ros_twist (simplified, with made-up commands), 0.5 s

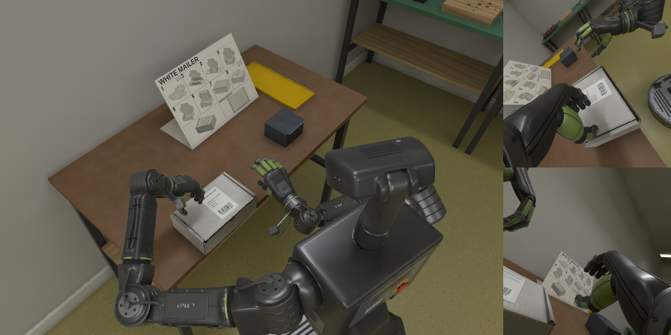R 464 -25 1019, 91 3 -42, 42 6 90, 51, tips 15 14 124, 21 79 125, 4 79 125, -12 80 122, -28 82 109. L 477 209 1018, -5 -2 -100, -27 96 0, 43, tips 15 -18 124, 21 -76 125, 4 -76 125, -12 -77 122, -28 -79 110. Base. Camera -189 434 1984, 54 -36 -76, -56 -83 0

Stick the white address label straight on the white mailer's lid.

right_twist: {linear: {x: 0.000, y: -0.001, z: 0.000}, angular: {x: 0.00, y: 0.00, z: 0.00}}
right_gripper: {position: 0.050}
right_thumb: {thumb_x: 0.000, thumb_y: 0.000, thumb_z: 0.000}
right_index: {index_x: 0.000, index_y: 0.000, index_z: 0.000}
right_middle: {middle_x: 0.000, middle_y: 0.000, middle_z: 0.000}
right_ring: {ring_x: 0.000, ring_y: 0.000, ring_z: 0.000}
right_little: {little_x: 0.000, little_y: 0.000, little_z: 0.000}
left_twist: {linear: {x: -0.016, y: 0.063, z: 0.024}, angular: {x: 0.00, y: 0.00, z: 0.00}}
left_gripper: {position: 0.060}
left_thumb: {thumb_x: 0.000, thumb_y: 0.009, thumb_z: 0.000}
left_index: {index_x: 0.000, index_y: -0.009, index_z: 0.000}
left_middle: {middle_x: 0.000, middle_y: -0.010, middle_z: 0.000}
left_ring: {ring_x: 0.000, ring_y: -0.009, ring_z: 0.000}
left_little: {little_x: 0.000, little_y: -0.009, little_z: 0.000}
cmd_vel: {linear: {x: 0.000, y: 0.000}, angular: {z: 0.000}}
